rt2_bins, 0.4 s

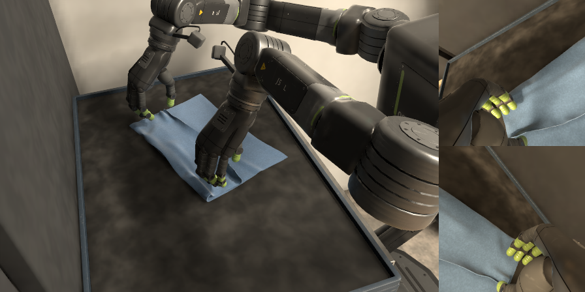R 553 -279 35, -13 -4 -99, 93 33 -13, 40, tips 15 19 124, 21 74 125, 4 74 125, -13 75 122, -27 77 109. L 473 -57 35, -13 -5 -99, -94 -33 14, 42, tips 15 -18 124, 21 -75 126, 4 -76 125, -12 -77 122, -28 -78 110. Camera 618 463 567, -19 -72 -67, -95 30 -4

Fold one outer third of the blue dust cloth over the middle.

0 118 124 125 126 129 128 173 128 131 128 128 124 128 128 124 128 128 124 128 128 125 128 117 126 125 128 128 130 171 128 124 128 128 133 128 128 132 128 128 132 128 128 133 128
